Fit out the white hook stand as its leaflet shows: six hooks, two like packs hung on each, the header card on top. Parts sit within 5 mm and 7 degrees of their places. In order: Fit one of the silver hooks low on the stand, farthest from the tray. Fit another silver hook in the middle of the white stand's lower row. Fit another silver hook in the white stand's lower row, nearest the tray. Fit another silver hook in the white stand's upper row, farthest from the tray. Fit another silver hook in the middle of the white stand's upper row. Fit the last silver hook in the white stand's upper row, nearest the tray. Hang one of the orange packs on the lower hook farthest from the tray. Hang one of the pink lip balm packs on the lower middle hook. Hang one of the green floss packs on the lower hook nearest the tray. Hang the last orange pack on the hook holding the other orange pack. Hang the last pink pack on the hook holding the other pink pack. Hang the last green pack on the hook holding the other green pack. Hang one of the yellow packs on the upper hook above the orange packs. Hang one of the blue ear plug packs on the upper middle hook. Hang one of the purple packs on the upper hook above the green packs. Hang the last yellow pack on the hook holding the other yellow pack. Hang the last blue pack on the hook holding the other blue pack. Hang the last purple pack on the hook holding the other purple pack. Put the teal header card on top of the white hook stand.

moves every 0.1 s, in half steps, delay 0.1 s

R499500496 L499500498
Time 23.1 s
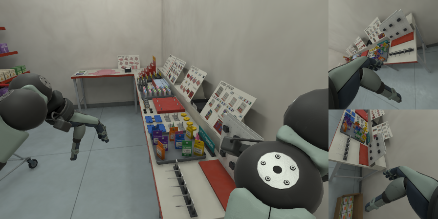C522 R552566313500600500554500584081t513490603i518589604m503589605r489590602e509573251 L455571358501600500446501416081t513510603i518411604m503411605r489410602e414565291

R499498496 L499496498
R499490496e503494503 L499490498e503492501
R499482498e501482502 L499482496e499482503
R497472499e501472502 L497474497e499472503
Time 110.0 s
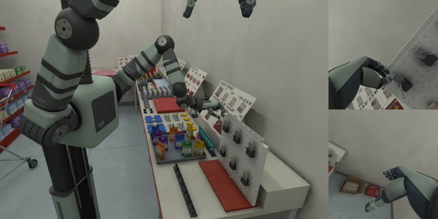C522 R527493343500600500596500472081t513490603i518589604m503589605r489590602e454500368 L570597467559581504419559496006t513470604i520451606m505451605r491466554e501514492

L468514507499530509500
L474514506499530506500r500500501
L474512506499530506500
L466516511499540509500
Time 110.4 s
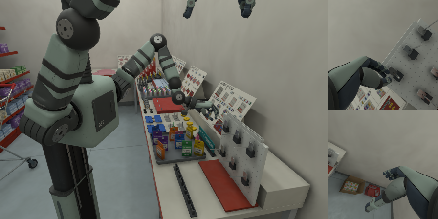C522 R527494344500600500596500472081t513490603i518589604m503589605r489590602e454500367 L564601468553584492417554514007t513471604i520451606m505451605r491466555e494515508

L457522515499552509500
L451526518499558509500
L448530519501558510500
L448532519503558511500
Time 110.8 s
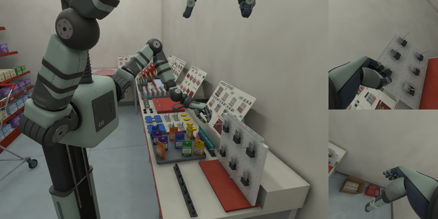C522 R527493345500600500596500472081t513490603i518589604m503589605r489590602e454500367 L554607471540588474425547546007t513471604i520451606m505451605r491466555e488522523

L450530515503558511500
L449530512504558509500
L448532514506558510500
L447532516506558510500
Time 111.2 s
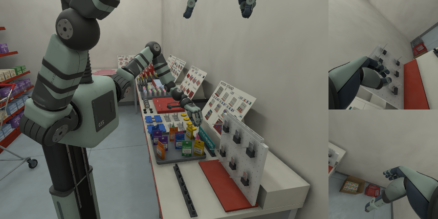C522 R527494344500600500596500472081t513490603i518589604m503589605r489590602e454500367 L543614474520591465448540575007t513471604i520451606m505451605r491466555e488525526

L446530517507558511500
L445528515508556509500
L446530513509556508500
L447530511509558508500e531518483
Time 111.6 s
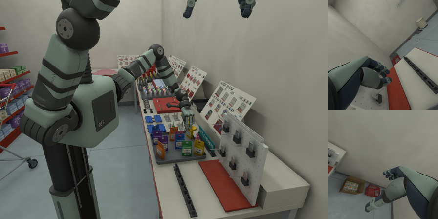C522 R527493344500600500596500472081t513490603i518589604m503589605r489590602e454500367 L532621478499594467482533593007t513471604i520451606m505451605r491466555e494529523

L447528511509558508500
L445528512510556506500
L445528512511556504500
L445528512511558504500
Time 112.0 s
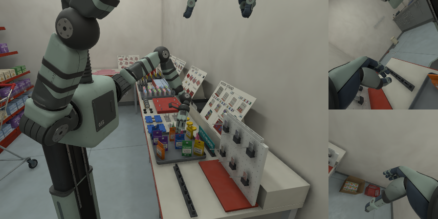C522 R527493344500600500596500472081t513490603i518589604m503589605r489590602e454500368 L520628481482596478521525595007t513471604i520451606m505451605r491466555e501530516

L443528511511558504500
L443528511512556503500
L443528511511556502500
L448530510511554502500
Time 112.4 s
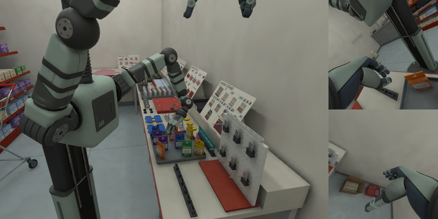C522 R527494344500600500596500472081t513490603i518589604m503589605r489590602e454500368 L508634485475597496558519579007t513471604i520451606m505451605r491466555e511531498

L457532507512550500500
L470530504510540499500
L483528502505528499500
L493516500503514499500
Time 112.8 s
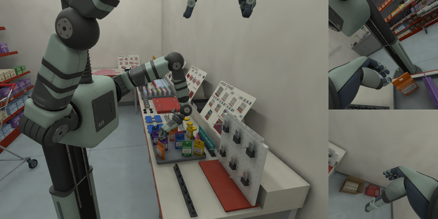C522 R527494344500600500596500472081t513490603i518589604m503589605r489590602e454500368 L502641486475596510579514559007t513471604i520451606m505451605r491466555e516536480

L497506501
hold
hold
L496518500t500501500i500498499m500499500
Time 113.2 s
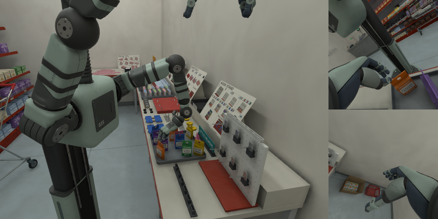C522 R527493344500600500596500472081t513490603i518589604m503589605r489590602e454500368 L502642486476596511580514558007t513471604i520451606m505451605r491466555e516537479

L492538498t500505500i500495499m500495500
L495542497i500495500
L498536499
L498520499
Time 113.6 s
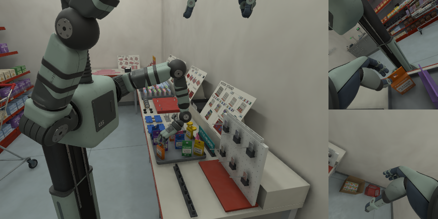C522 R527494344500600500596500472081t513490603i518589604m503589605r489590602e454500368 L502650486475596511580514558016t513475604i520446605m506446605r491466555e518544479

L497506498
hold
hold
hold
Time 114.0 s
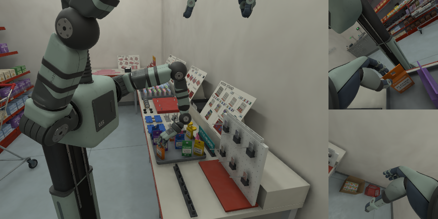C522 R527493344500600500596500472081t513490603i518589604m503589605r489590602e454500368 L501651486476596511580514558017t513475604i520446605m506446605r491466555e519545479

hold
Lt500497500i500504500m500503500
Lt500496500i500505500m500505500
Lt500496500i500506500
Lt500496500i500506500m500505500
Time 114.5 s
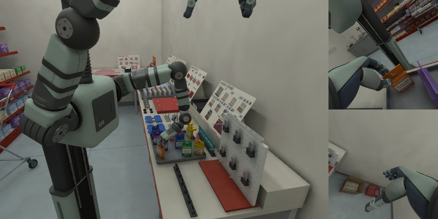C522 R527494344500600500596500472081t513490603i518589604m503589605r489590602e454500368 L502651486476596511580514558011t513473604i520450606m506449605r491466555e519545479

Lt500496500i500506500m500505500
Lt500496500i500506499m500505500
Lt500496500m500505500
Li500501500m500504500
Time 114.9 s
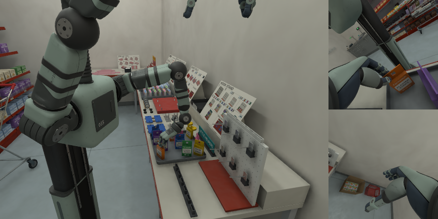C522 R527493344500600500596500472081t513490603i518589604m503589605r489590602e454500368 L502651486476596511580514558001t513469604i520456605m506455605r491466555e519545479

Lt500495498i499502499m499502498
Lt501490496i498505498m499504497r500500498
L497500501t501487494i498507497m499505496
Lr500500497
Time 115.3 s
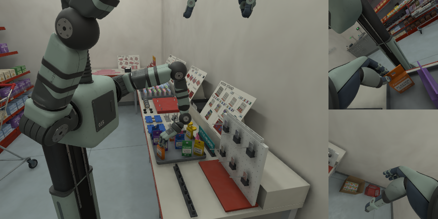C522 R527493344500600500596500472081t513490603i518589604m503589605r489590602e454500368 L502651486476596511580514558000t513467604i520457605m505456605r491466554e519545479

Li498508497m500506497
L498486499t501491497i499506498m500504498r500500498
L498462499t501492498r500500498
L498436499t501493498i499504498m500503499r500500498
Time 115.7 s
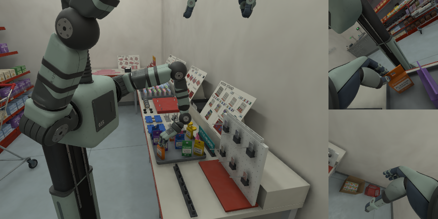C522 R527494344500600500596500472081t513490603i518589604m503589605r489590602e454500368 L502649486475596511580514558000t513467604i520458605m505456604r491466552e518542479

L497414498t501493498m500502499r500500498
L499400497500498500500t501494498i499503499r500499498
L502394497500494500500
L512416491500480500500r500499499
